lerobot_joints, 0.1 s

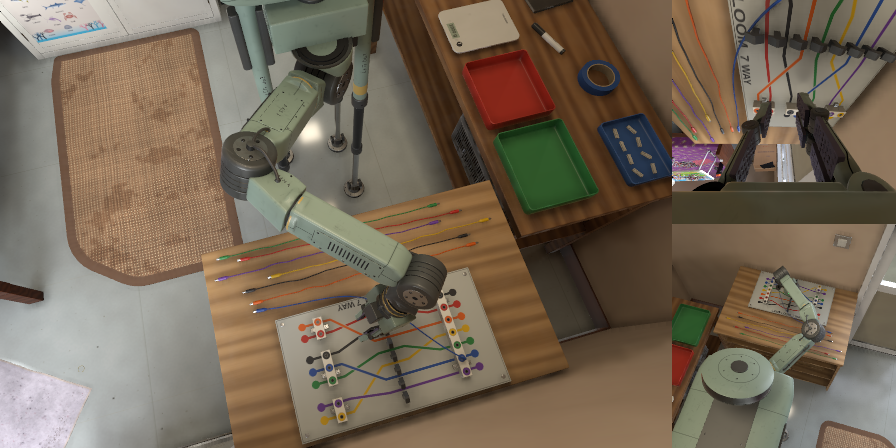R joints 43 114 -95 91 -86 96 -52, 792 -55 131, 11 -36 -93, 99 14 6, 32. Torso joints 594. Base. Camera 851 -136 1038, -31 8 -95, 26 96 0
{"j1.pos": 43.5, "j2.pos": 113.8, "j3.pos": -94.8, "j4.pos": 91.1, "j5.pos": -85.6, "j6.pos": 95.7, "j7.pos": -51.9, "grip.pos": 27, "t1.pos": 594.5, "forward.pos": 0.0, "left.pos": 0.0, "turn_left.pos": 0.0}

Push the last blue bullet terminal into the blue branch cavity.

{"j1.pos": 52.5, "j2.pos": 112.3, "j3.pos": -91.8, "j4.pos": 93.9, "j5.pos": -82.3, "j6.pos": 94.0, "j7.pos": -54.1, "grip.pos": 27, "t1.pos": 594.5, "forward.pos": 0.0, "left.pos": 0.0, "turn_left.pos": 0.0}
